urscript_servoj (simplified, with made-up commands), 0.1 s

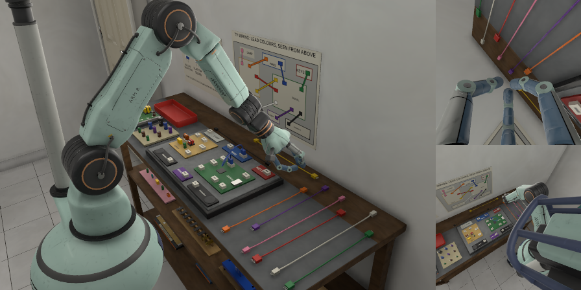R joints -1 32 114 -94 24 -11, 570 -93 124, 49 -40 -77, -3 88 -48, 12, tips 0 -19 143, 10 6 142, -10 6 142. Torso joints 320. Base. Camera -118 -802 758, 43 76 -49, 84 -53 -8
servoj([-0.0191, 0.5515, 1.9935, -1.6346, 0.4276, -0.1936])
rq_move(234)
set_thumb([0.000, -0.019, 0.143])
set_index([0.010, 0.006, 0.142])
set_middle([-0.010, 0.006, 0.142])
set_torso([0.320])
set_base([0.000, 0.000, 0.0000])

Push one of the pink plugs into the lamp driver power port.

servoj([0.0982, 0.5804, 1.9721, -2.0126, 0.2366, 0.0029])
rq_move(197)
set_thumb([0.000, -0.024, 0.147])
set_index([0.021, 0.012, 0.147])
set_middle([-0.021, 0.012, 0.147])
set_base([0.000, 0.000, 0.0002])
